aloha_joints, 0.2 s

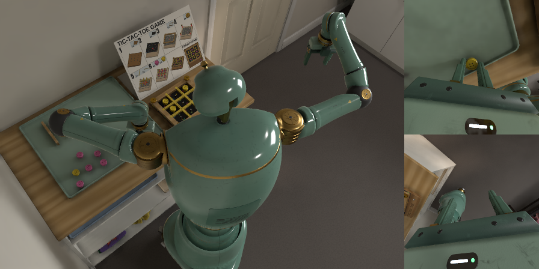R joints 97 82 -60 97 -157 159 -45, 405 -510 294, 1 0 -100, -17 -99 0, 75. L joints 105 62 -125 138 92 -81 83, 327 253 33, -1 0 -100, -31 -95 0, 27. Torso joints 279. Base. Camera -499 257 1386, 50 -17 -85, -23 -97 5
[1.841, 1.089, -2.178, 2.400, 1.611, -1.409, 1.457, 0.24, 1.692, 1.437, -1.043, 1.688, -2.740, 2.780, -0.790, 0.68, 0.279, 0.000, 0.000, 0.000]

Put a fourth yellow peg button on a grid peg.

[1.842, 1.089, -2.178, 2.400, 1.612, -1.410, 1.457, 0.19, 1.692, 1.437, -1.043, 1.688, -2.740, 2.780, -0.790, 0.68, 0.279, 0.000, 0.000, 0.000]
